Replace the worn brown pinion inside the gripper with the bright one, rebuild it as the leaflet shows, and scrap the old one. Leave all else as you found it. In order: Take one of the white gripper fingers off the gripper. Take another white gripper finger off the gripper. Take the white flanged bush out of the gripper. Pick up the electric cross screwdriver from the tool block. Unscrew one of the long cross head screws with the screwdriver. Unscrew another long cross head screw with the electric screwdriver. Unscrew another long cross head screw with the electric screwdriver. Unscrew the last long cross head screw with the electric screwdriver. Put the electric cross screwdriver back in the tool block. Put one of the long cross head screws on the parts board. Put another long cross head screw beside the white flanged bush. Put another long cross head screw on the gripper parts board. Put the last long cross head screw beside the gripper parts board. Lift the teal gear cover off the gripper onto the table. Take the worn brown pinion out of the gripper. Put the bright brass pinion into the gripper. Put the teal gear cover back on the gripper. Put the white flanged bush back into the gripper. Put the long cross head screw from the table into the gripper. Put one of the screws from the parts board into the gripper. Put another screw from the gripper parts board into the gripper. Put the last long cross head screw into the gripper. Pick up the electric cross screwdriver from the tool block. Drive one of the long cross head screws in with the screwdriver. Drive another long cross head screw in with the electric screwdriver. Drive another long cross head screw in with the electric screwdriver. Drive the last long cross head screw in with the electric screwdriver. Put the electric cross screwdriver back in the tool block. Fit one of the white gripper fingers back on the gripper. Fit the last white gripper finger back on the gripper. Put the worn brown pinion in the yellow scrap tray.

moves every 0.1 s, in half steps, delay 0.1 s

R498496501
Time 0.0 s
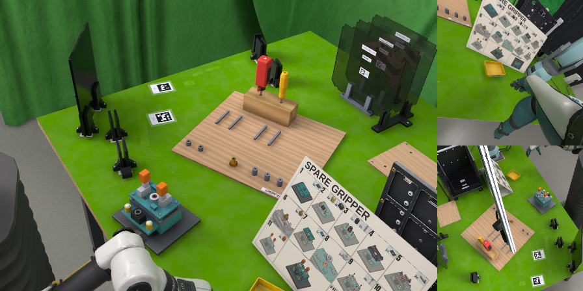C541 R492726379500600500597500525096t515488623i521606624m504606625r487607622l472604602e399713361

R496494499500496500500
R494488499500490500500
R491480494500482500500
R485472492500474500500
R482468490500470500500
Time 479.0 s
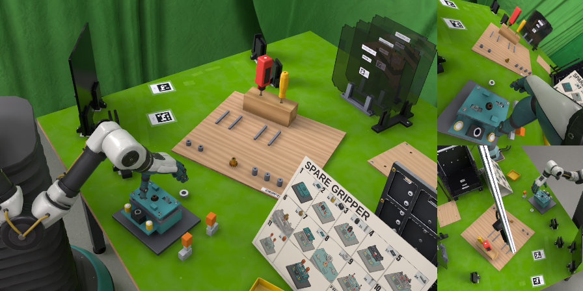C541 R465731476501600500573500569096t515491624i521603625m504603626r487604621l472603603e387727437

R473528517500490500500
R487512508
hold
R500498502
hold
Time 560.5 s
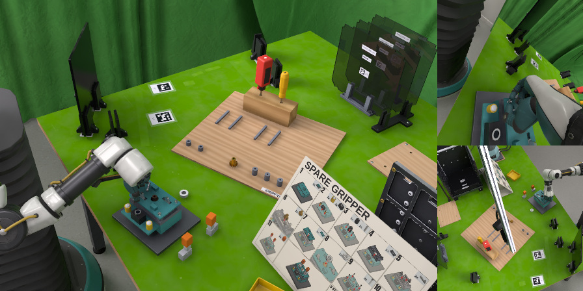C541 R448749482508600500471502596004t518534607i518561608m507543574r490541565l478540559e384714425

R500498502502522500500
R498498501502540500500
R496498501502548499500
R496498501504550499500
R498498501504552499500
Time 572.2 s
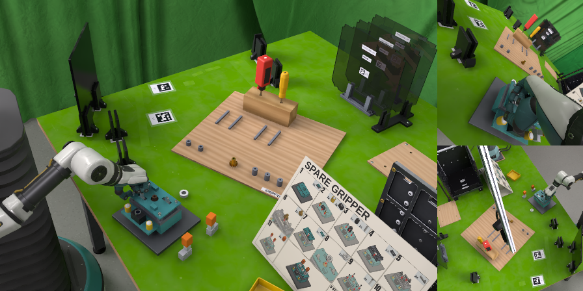C541 R447748482508600500568494573000t518536605i519556608m506544569r490540561l479540556e362720423

R500498502m500500497l500500498
Rm500500497r500501497l500501498
Ri500496498m500500497l500501498
Rt500501500i500497499m500501499r500501499
Rm500500501r499501501l500501500
Rm500500503l500500501
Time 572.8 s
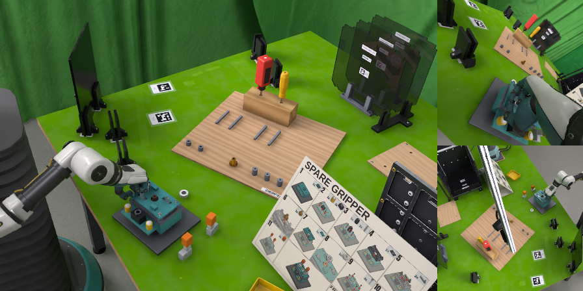C541 R447748482508600500568494573000t518536606i519556608m506544564r490541558l479541552e362720423

Rt500502499
Ri500496498m500500501
R500498502i501496498m500501499
Rt500503498i501495497m500501498r500501499l500501499
Rm500501498r500501498l500501498
Rt500502499i500497498
Rt500502500m500500501r501500500l501500500
Rt500501500i500498499m500499502r500499502l501499502
R500498502500498500500m500499503
R500498502500484500500r500500502l500499502
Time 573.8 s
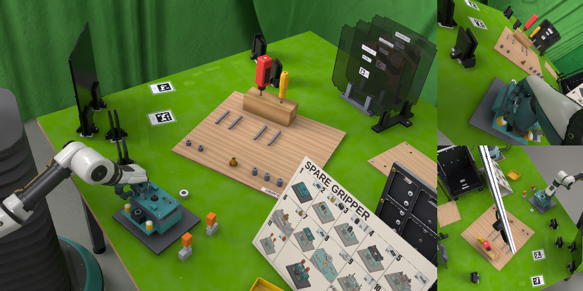C541 R447748482508600500568495573000t518536606i519556608m506545565r490542558l479541552e362720423

R500498502498470500500
R500498502496462499500
R500498502496460499500t500502499
R497498503498458501500i501496498
R497498503498454501500m500500499r500500499l500500499
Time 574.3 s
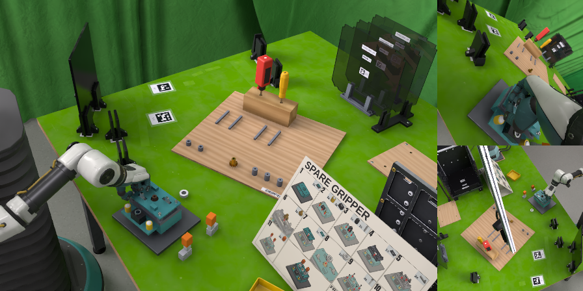C541 R447748482509600500549496587000t518536606i519556608m506544567r490542560l478540554e368715417

R500498502496452501500t500503499m500501498r500500498l500501498
R500498502496450499500t500502499
R500498502496448499500t500503499m500501498r500501498
R500498502496448501500
R500498502496448501500i501495497l500500499
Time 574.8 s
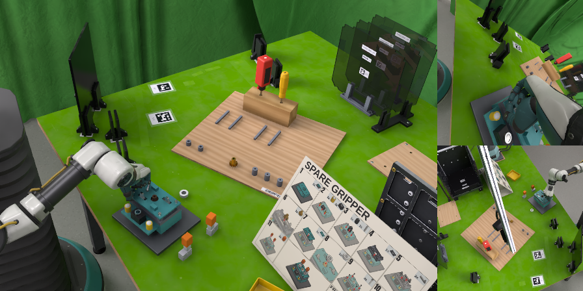C541 R447748482509600500508499600000t518536605i519556608m506545565r490542558l478541552e377711416

R498498501496448501500i501496497
R498498501498460500500t500502500l501500500
R500498502498478500500t500502499
Ri500496498m500499501
R500498502500500500500
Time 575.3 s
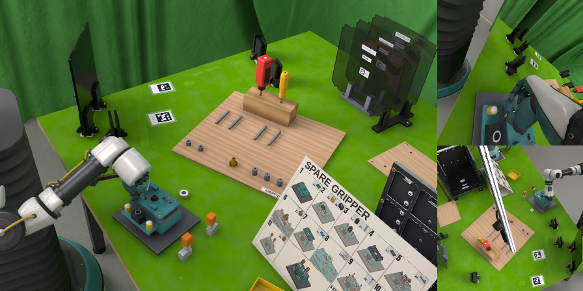C541 R447748482509600500472502596000t518536606i519556608m506545564r490543557l479541552e384714424

Rt499501500i500497499r500499501l500500501
Rt500502499m500500501
Rt499501500m500500502r500499502l500499502
R500496502
hold
R498496501m500500501
R498496501
Rt500502499m500500501r500500501
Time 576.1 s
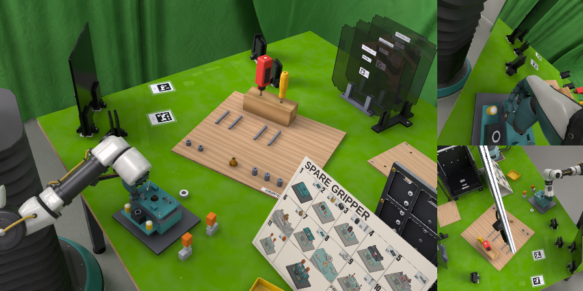C541 R447748482509600500472502596000t517536606i519555608m506544567r490542559l478540554e384714424

R498496501l500500501
R498494501
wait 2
R498494501
hold
R498494501
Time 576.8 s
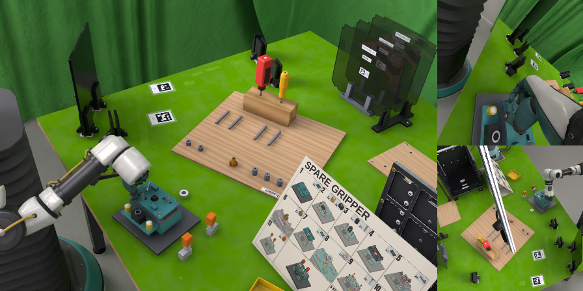C541 R446747482509600500472502596000t517536606i519555608m506544568r490542560l478540555e384713424

hold
Rt500502500i500498499
Rr500500499l501500499
Rm500500499
Rt500501500i500498500
hold
Rt500502500
Rt500502499i500498499
Rt500502499r499500499
Rt500502499i500497499l500501499
R500496502500502500500i500498499
R500494502500510500500t501499500i500502500m500500502r500500502l500500502
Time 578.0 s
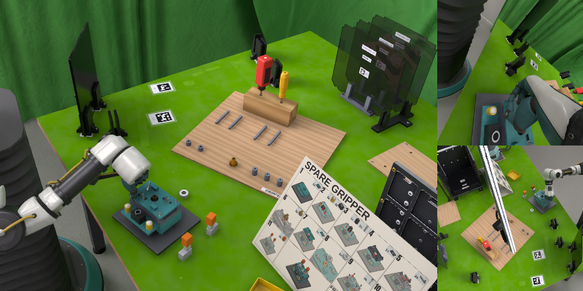C541 R446747482509600500472502596000t517539605i519551607m506544567r490541559l479540554e384713423

R500494500502518499500t500494501i499509500m500500505r500500504l501499504
R500496500502526499500t500491503i498511501m500500504r500499504l500500504
R500496500502532499500t500493501r500500502l500500503
R500496502504534499500m500500502r500500502
R500498500504532499500m500500502r500500502
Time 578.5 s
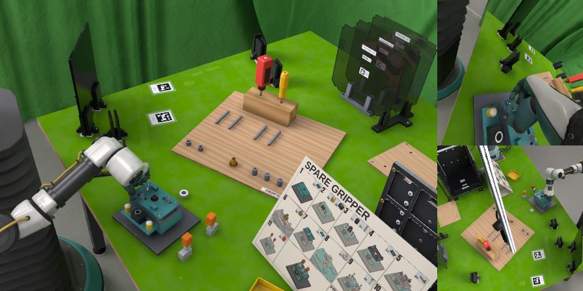C541 R447746482509600500489501599006t517532607i518562608m506544571r490541563l478540557e381711419

R498498500502532499500m500500502r500500502l500499501
R500498500502532499500m500500502
R500498500502534499500r500499501
R500498500504534499500l501500501
R500500500504532499500
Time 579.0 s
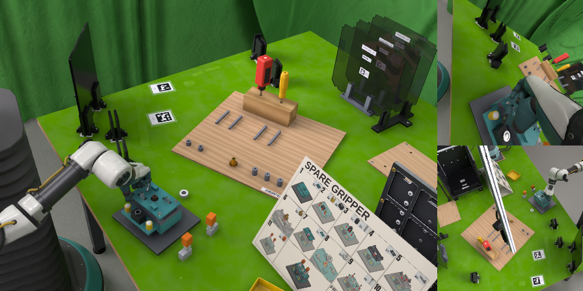C541 R447746482510600500518498598007t518531607i518563608m507543574r490541565l478539559e376709413

R502500500502532499500
R501500502502530500500
R501500502502526500500
hold
hold
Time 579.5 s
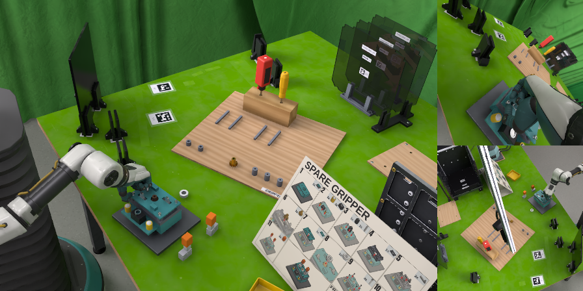C541 R447747481510600501544495590007t518531607i518563608m507543574r490540566l479539560e370712414

hold
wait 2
R500500502
R499502504
R499502504500502500500
hold
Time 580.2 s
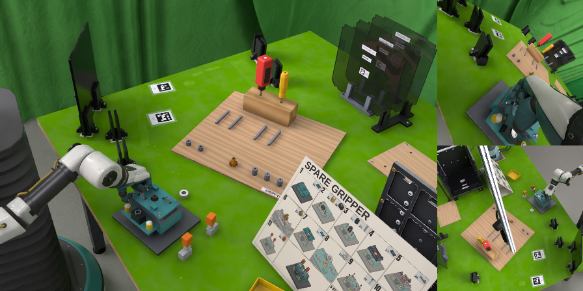C541 R447748481510599501545495589007t518531607i518563608m507543574r490540566l479539560e369713414

R500502502
hold
R500502502
R499502504
R499504504
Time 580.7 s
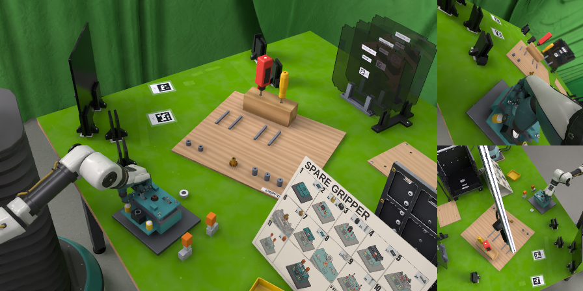C541 R448748481510599501546495589007t518531607i518563608m507543574r490540566l479539560e368713415

hold
R500498502
Ri500501500
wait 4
Rt499502500i500498500
Rt500505500i501495500
R498498500
R498500500i500495500
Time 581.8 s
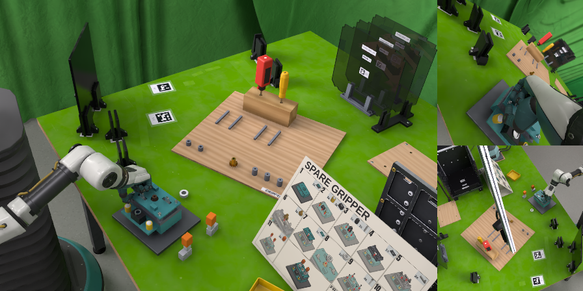C541 R448749482510599501546495589005t517533606i518561608m507543574r490540566l479539560e368714416

Ri500495500
Rt500501500i499500500
Rt500497500i500499500
R500500502t500501498i501496498m500500499r500500499l500500499
Rt501505496i502493496m500500497r500500497l500500497
R500500502t501508496i502491495
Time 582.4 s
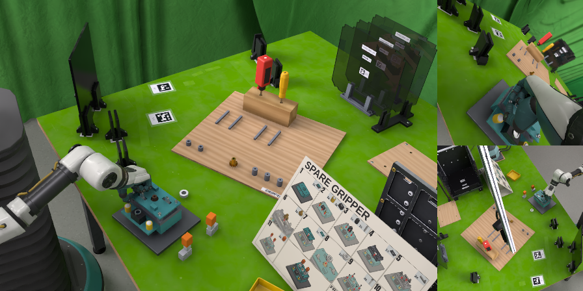C541 R447749482510599501546495589000t518535605i519557607m507543573r490540565l479539559e368714415

Rt501506497m500500497r500500497l501500497
Rt501507498i501492497m500500497r500500497l501501498
Rt501507497m500500497l501501498
R498500501m500500497r500500497l500500498
Rt501507497m500500497l500500498
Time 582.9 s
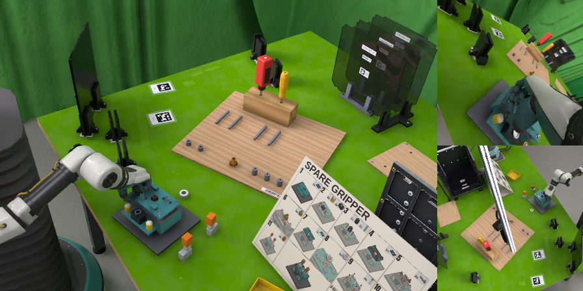C541 R448749482510599501546495589000t518537605i520554607m507544568r490540561l479540555e368714416

Rt501506498i500494498m500500497r500501497l500500498
hold
R500498502t501504499i500496499m500501499l500501499
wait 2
Rt502507497i501494497r500501500
R500500502
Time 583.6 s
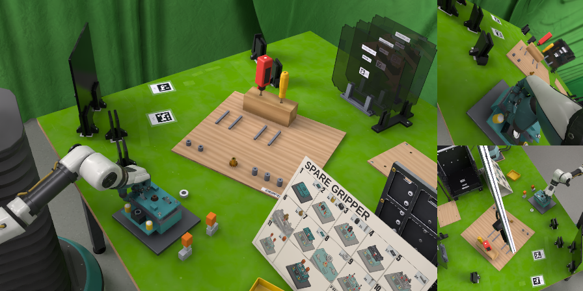C541 R447749482510599501546495589000t518537605i520554607m507544565r490542558l478541552e368714416

Rt501508496i501493496m500500499r500501500
hold
Rt501509496i501492496r500501499l500500499
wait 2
R500496502m500501499r499501499l500501499
hold
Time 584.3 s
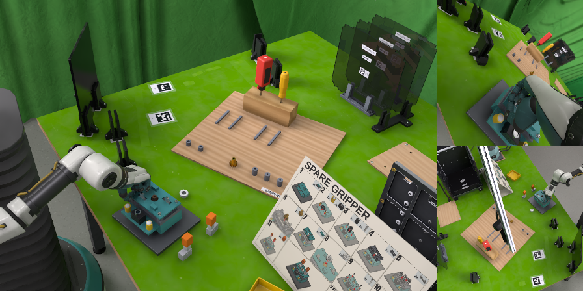C541 R447749482510599501546495589000t517538605i519554608m507544564r490543557l478541551e368714415

R500496502
hold
hold
Ri502491494
hold
hold
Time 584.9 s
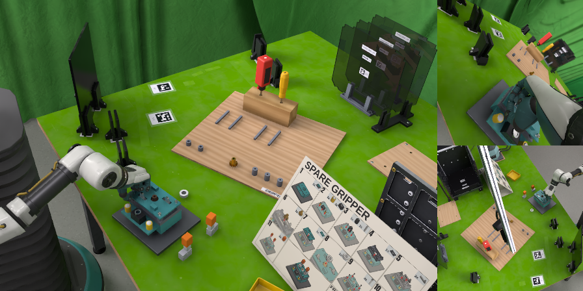C541 R447748481510599501546495589000t518539605i520554608m507545563r489543556l478542551e368713415

hold
R499494504
R499492504
hold
R500492502
hold
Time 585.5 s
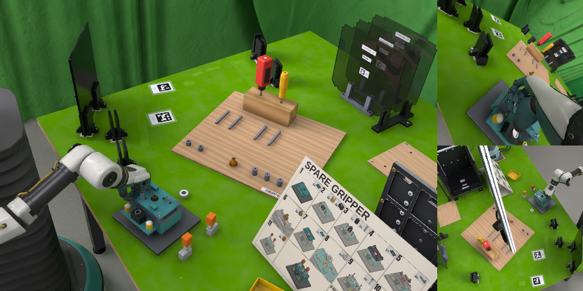C541 R447748482510600501546495589000t518538606i522553608m507545563r489543556l478542551e368713415

Rt503508496i499491494
hold
hold
Rt502505498i501494496
Rt501502499i501496497
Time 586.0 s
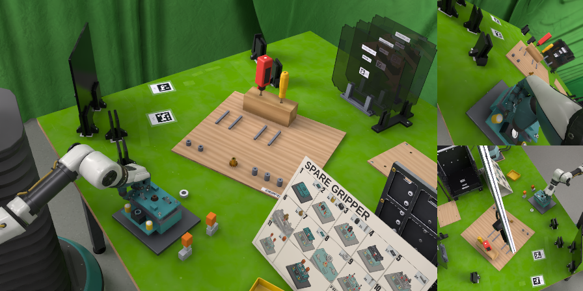C541 R447747482510599501546495589000t519538606i519554608m507545563r489543556l478542551e369713415

Rt500502499
hold
Rl501499501
hold
hold
R501498502
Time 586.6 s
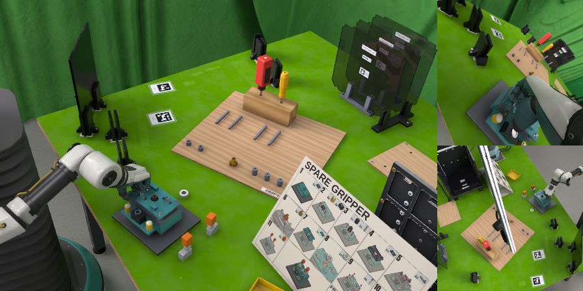C541 R447747481510599501546495589000t519537606i519553608m507545563r489543556l478541551e369713415

hold
hold
hold
R500496502
R500492502
R499488504
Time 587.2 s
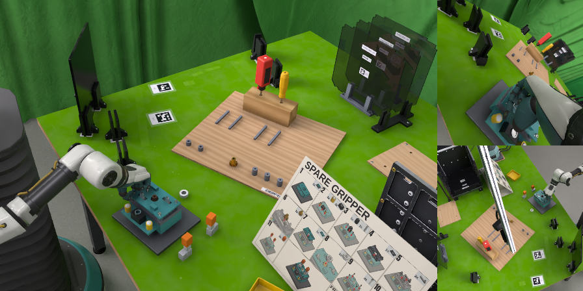C541 R448747481510599501546495589000t519538605i519553608m507545563r489543556l478541552e369713415

R499486504
R497482503
R498482501
R500484502
R500484502
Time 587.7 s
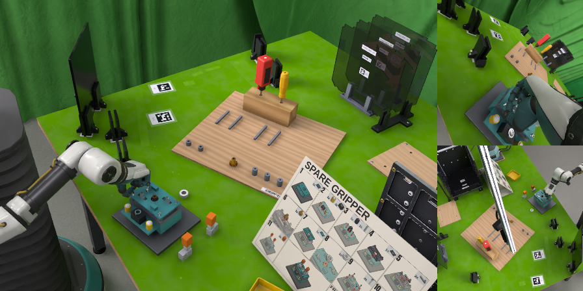C541 R447744482510599501546495589000t519538605i519553608m507545563r489543556l479541552e370711413

R499484504
R499484504
R499484504
R501484502
R501484502
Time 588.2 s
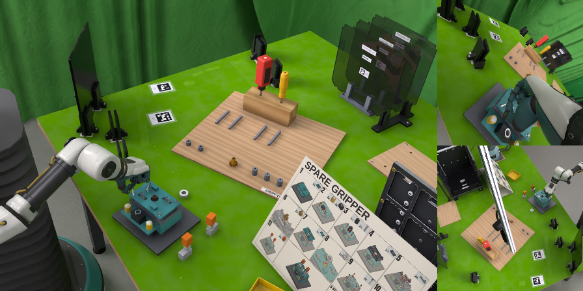C541 R447741482510599501546495589000t519538605i519553608m507545563r489543556l479541552e372708411

R501484502
R500486502
R500488502
hold
hold
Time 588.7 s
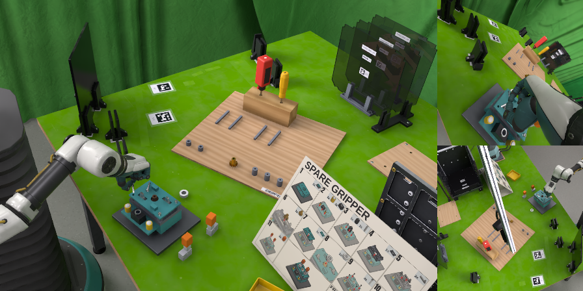C541 R448738482510599501546495589000t519538605i519553608m507545563r489543556l479541552e374705408

R499498504
hold
hold
R504490511
R507480522t499503500i501496497m500499501
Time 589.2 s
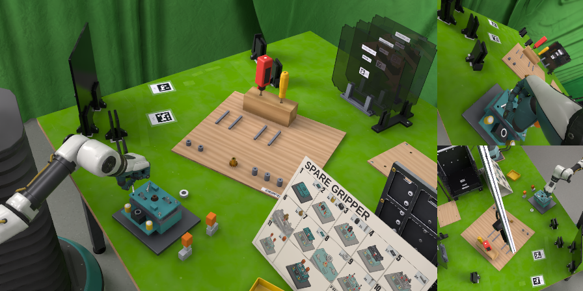C541 R448738482510599501546495589000t519538605i519553608m507545563r489543556l479541552e374705408

R512474536
R518474545
R523482553502502499500
R524490557502504499500
R522498556502506500500
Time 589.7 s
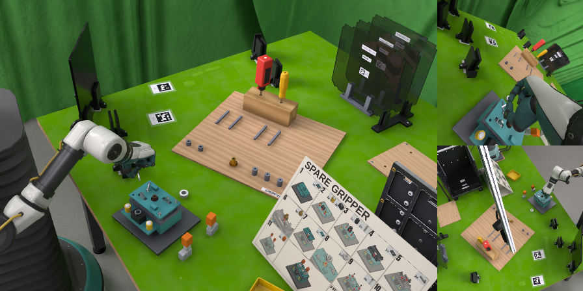C541 R451733490510599502546494589000t518538606i520553608m507544564r489543556l479541552e377718427

R521498560504504501500
R523500561504504499500
R523502559504504499500
R524502557504504499500
R524500555502504499500
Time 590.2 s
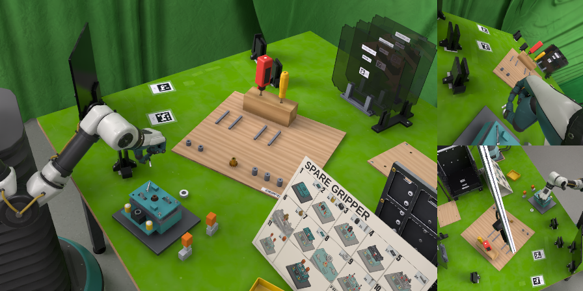C541 R457733505510599505550491586000t518538606i520553608m507544564r489543556l479541552e379727456

R524498555502506499500r500499501
R524500555504504499500
R522508554
R521516552
R518520554
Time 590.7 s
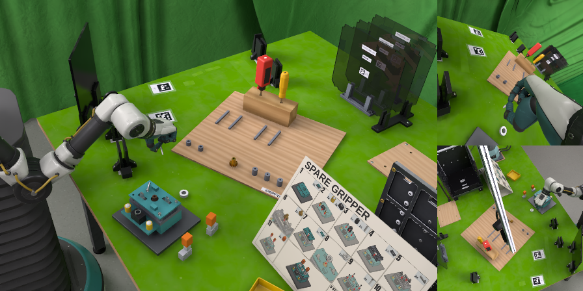C541 R464735519510599508552488584000t518539606i520553607m507544564r489542557l479541552e382726476

R516518553
R519518550i500496498m500500501r500500501l500500501
R520518548
R521518550
R520520554
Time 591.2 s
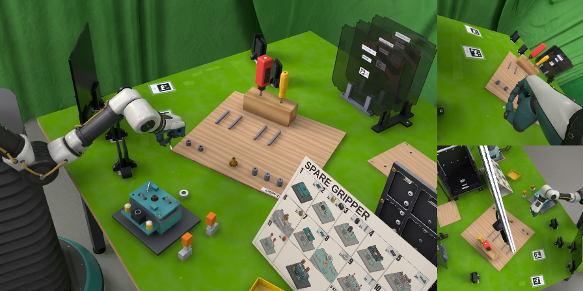C541 R470741532510599508552488584000t518538606i519553608m507544565r489542558l479541552e383723488

R520520554m500500501
R521520552
R521520550r500499501
R521520550m500500501l500499501
R521520552m500500502r501499502
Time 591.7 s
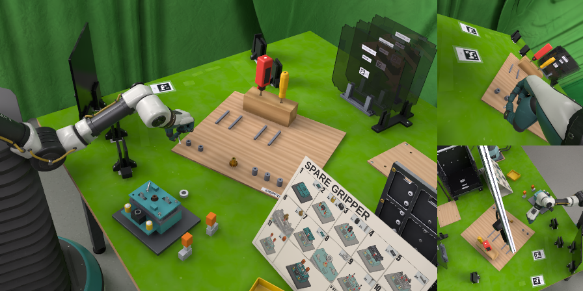C541 R476747545510599507552488585000t518538606i519553608m507544565r489542558l479541553e387718497

R519522552l500499502
R517526549m500500502
R516532545r500500501
R513528534t501503498
R507522522
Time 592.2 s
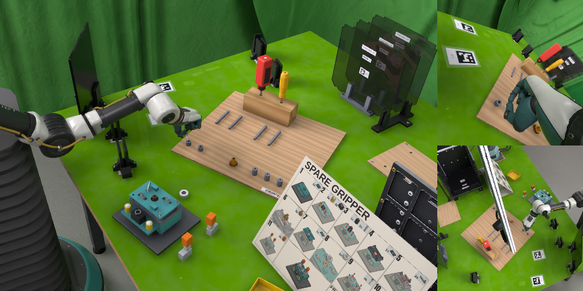C541 R481754558510599507552488585000t518538606i519553608m507544568r490541560l479540555e392711504

R502510511
R497500505500502500500t500503498
Rm500500499r500500499l500500499
Rm500500498r500501498l500501499
R498498500l500501498
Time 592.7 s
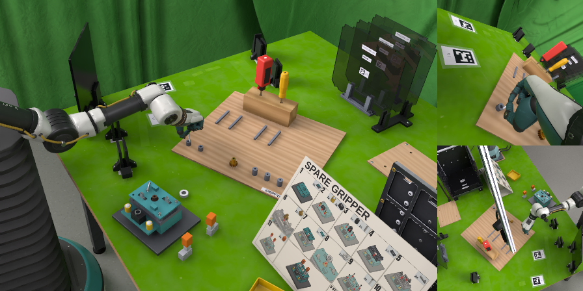C541 R482757561510599507553488584000t518538606i519552607m507544568r490541561l479540555e393709505

Rm500500498r500501498
hold
R498496500
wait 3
R498496501501500502500
R498494501505498505500
